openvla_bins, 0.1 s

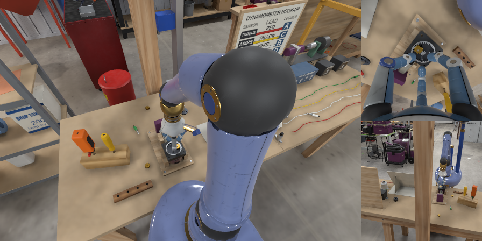R -27 83 690, 0 64 77, -83 42 -35, 29, tips 0 -22 147, 19 11 147, -20 11 147. Base. Camera 733, 0 -64 -77

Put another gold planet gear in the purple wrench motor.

111 130 123 128 139 141 66 128 128 128 128 128 128 128 128 128 128 128 128
